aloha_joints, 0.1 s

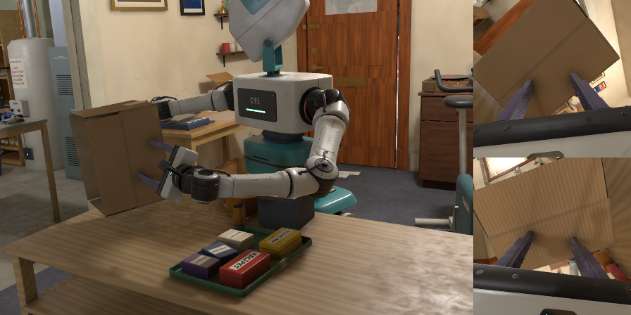R joints 75 54 -80 80 -9 54 29, 564 -111 193, 17 98 -5, -52 5 -86, 80. L joints 57 37 -45 63 -31 72 -22, 582 102 194, 6 -100 8, -48 5 88, 80. Torso joints 308. Base. Camera 1144 1340 517, -55 -80 -24, -82 57 -6
[1.000, 0.642, -0.794, 1.106, -0.539, 1.261, -0.386, 0.62, 1.317, 0.938, -1.399, 1.404, -0.156, 0.944, 0.504, 0.63, 0.308, 0.000, 0.000, 0.000]

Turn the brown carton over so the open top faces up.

[0.991, 0.614, -0.783, 1.089, -0.553, 1.278, -0.621, 0.62, 1.257, 0.889, -1.329, 1.369, -0.177, 0.970, 0.270, 0.62, 0.310, 0.000, 0.000, 0.000]
